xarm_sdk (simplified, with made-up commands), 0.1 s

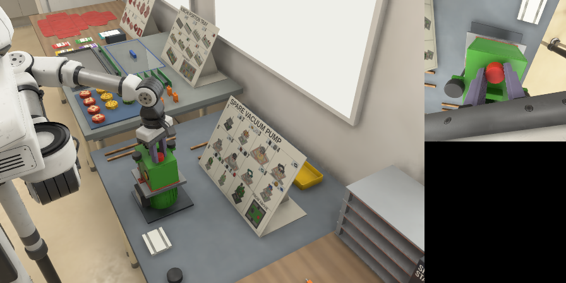R 538 138 231, 0 -1 -100, -90 -44 0, 27. Base. Camera 279 -741 953, 36 71 -60, 88 -47 -3
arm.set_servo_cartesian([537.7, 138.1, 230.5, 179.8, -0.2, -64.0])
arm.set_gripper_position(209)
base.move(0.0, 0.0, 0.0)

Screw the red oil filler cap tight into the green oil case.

arm.set_servo_cartesian([537.7, 138.1, 230.5, 179.8, -0.2, -84.5])
arm.set_gripper_position(0)
base.move(0.0, 0.1, 0.0)
